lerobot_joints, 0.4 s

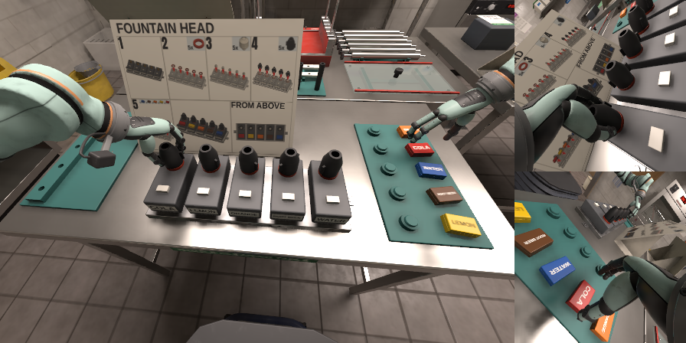R joints 82 64 -44 48 158 -126 -46, 608 -371 62, 0 0 -100, -11 99 0, 69, tips 13 -2 105, 18 80 106, 4 80 105. L joints 56 85 -25 128 104 -77 46, 489 227 88, 0 -1 -100, -82 57 -1, 32, tips 13 -16 104, 19 -61 105, 3 -60 106. Torso joints 131. Base. Head 5 37. Camera 226 7 405, 59 7 -80, 9 -100 -3
{"right_j1.pos": 81.6, "right_j2.pos": 64.0, "right_j3.pos": -44.2, "right_j4.pos": 48.1, "right_j5.pos": 157.6, "right_j6.pos": -125.9, "right_j7.pos": -45.6, "right_grip.pos": 86, "right_thumb_x.pos": 12.6, "right_thumb_y.pos": -1.8, "right_thumb_z.pos": 104.7, "right_index_x.pos": 18.1, "right_index_y.pos": 79.9, "right_index_z.pos": 105.5, "right_middle_x.pos": 3.8, "right_middle_y.pos": 79.9, "right_middle_z.pos": 105.3, "left_j1.pos": 55.9, "left_j2.pos": 85.2, "left_j3.pos": -25.3, "left_j4.pos": 128.0, "left_j5.pos": 103.6, "left_j6.pos": -76.8, "left_j7.pos": 45.9, "left_grip.pos": 40, "left_thumb_x.pos": 12.8, "left_thumb_y.pos": -15.6, "left_thumb_z.pos": 104.5, "left_index_x.pos": 18.6, "left_index_y.pos": -61.0, "left_index_z.pos": 105.4, "left_middle_x.pos": 3.3, "left_middle_y.pos": -59.8, "left_middle_z.pos": 105.8, "t1.pos": 130.6, "forward.pos": 0.0, "left.pos": 0.0, "turn_left.pos": 0.0, "pan.pos": 5.2, "tilt.pos": 37.1}

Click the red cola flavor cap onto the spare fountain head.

{"right_j1.pos": 78.5, "right_j2.pos": 62.8, "right_j3.pos": -43.0, "right_j4.pos": 47.7, "right_j5.pos": 154.4, "right_j6.pos": -122.7, "right_j7.pos": -49.0, "right_grip.pos": 86, "right_thumb_x.pos": 12.7, "right_thumb_y.pos": -1.7, "right_thumb_z.pos": 104.7, "right_index_x.pos": 18.1, "right_index_y.pos": 80.1, "right_index_z.pos": 105.5, "right_middle_x.pos": 3.8, "right_middle_y.pos": 80.0, "right_middle_z.pos": 105.3, "left_j1.pos": 56.0, "left_j2.pos": 85.4, "left_j3.pos": -25.1, "left_j4.pos": 127.7, "left_j5.pos": 104.3, "left_j6.pos": -76.8, "left_j7.pos": 45.1, "left_grip.pos": 44, "left_thumb_x.pos": 13.2, "left_thumb_y.pos": -13.0, "left_thumb_z.pos": 104.6, "left_index_x.pos": 18.5, "left_index_y.pos": -62.2, "left_index_z.pos": 105.4, "left_middle_x.pos": 3.7, "left_middle_y.pos": -62.5, "left_middle_z.pos": 106.2, "t1.pos": 130.6, "forward.pos": 0.1, "left.pos": -0.2, "turn_left.pos": 0.0, "pan.pos": 5.1, "tilt.pos": 37.1}
